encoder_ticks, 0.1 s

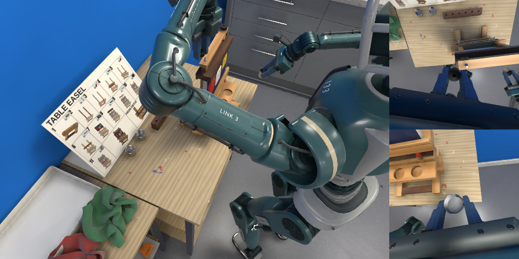R joints 60 57 -74 122 57 -58 25, 456 -143 171, 43 38 -82, 66 -75 0, 37. L joints 127 44 -101 95 118 -102 66, 436 210 436, 0 0 -100, 24 -97 0, 24. Torso joints 417. Base. Camera -62 572 921, 47 -33 -82, -55 -83 1
2734,2701,1206,3441,2702,1385,2338,37,3490,2544,897,3131,3387,885,2799,24,417,0,0,2048

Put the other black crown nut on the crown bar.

2734,2701,1206,3441,2702,1386,2338,31,3479,2515,901,3113,3385,895,2808,0,418,0,0,2048
